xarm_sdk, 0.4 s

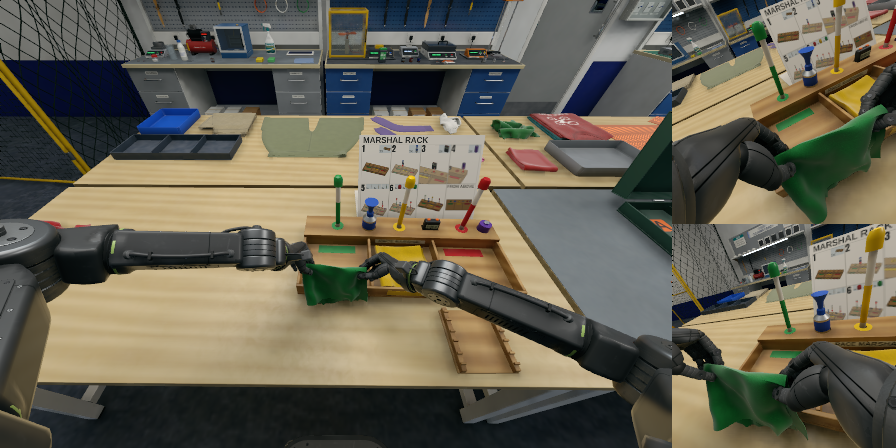R 474 -63 119, -4 80 -60, 99 -4 -13, 0, tips 13 35 104, 17 47 106, 3 48 105, -10 42 102, -23 44 92. L 483 65 123, -13 -34 -93, -99 4 12, 0, tips 14 -36 102, 18 -49 105, 3 -49 104, -11 -45 102, -24 -46 92. Base. Head 0 45. Camera 134 0 637, 71 0 -71, 0 -100 0
right.set_servo_cartesian([473.8, -62.6, 119.4, -168.1, -52.5, 78.3])
right.set_gripper_position(0)
right.move_thumb(12.7, 35.4, 103.6)
right.move_index(17.1, 47.4, 105.7)
right.move_middle(3.0, 48.2, 104.8)
right.move_ring(-10.4, 42.0, 102.2)
right.move_little(-22.8, 43.8, 91.9)
left.set_servo_cartesian([483.1, 65.1, 122.6, 172.4, -20.1, -89.8])
left.set_gripper_position(5)
left.move_thumb(14.1, -35.7, 102.3)
left.move_index(17.9, -48.6, 105.1)
left.move_middle(3.1, -49.0, 104.3)
left.move_ring(-10.6, -44.6, 102.3)
left.move_little(-23.6, -46.3, 92.1)
base.move(0.0, 0.0, 0.0)
head.move(0.0, 45.0)

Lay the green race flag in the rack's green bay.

right.set_servo_cartesian([530.6, -62.3, 102.0, -167.5, -47.8, 78.5])
right.move_thumb(13.5, 43.6, 100.2)
right.move_index(17.2, 40.1, 103.3)
right.move_middle(3.3, 46.4, 103.9)
right.move_ring(-10.4, 42.4, 102.2)
right.move_little(-22.7, 43.8, 91.9)
left.set_servo_cartesian([536.5, 65.8, 103.9, 171.3, -19.6, -89.4])
left.set_gripper_position(0)
left.move_thumb(14.1, -41.1, 100.1)
left.move_index(17.6, -43.8, 103.6)
left.move_middle(3.3, -48.1, 104.5)
left.move_ring(-10.6, -44.5, 102.3)
left.move_little(-23.5, -46.2, 92.1)
base.move(0.0, -0.1, 0.0)
